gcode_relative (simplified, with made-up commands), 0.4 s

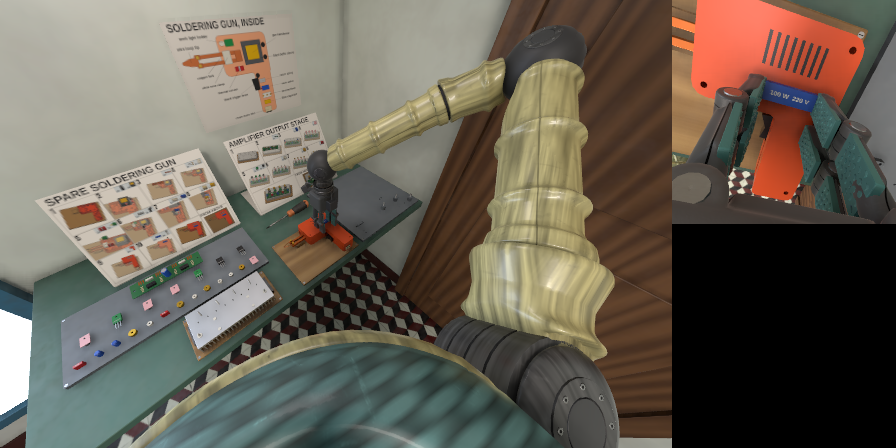R 633 -249 873, -1 0 -100, 26 -96 0, 41. Base. Head -27 47. Camera 122 -36 1455, 61 -30 -73, -45 -89 0

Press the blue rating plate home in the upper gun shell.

G91 G1 X-0.2 Y0.7 Z-1.7 A0.0 B0.0 C0.0 S32.8
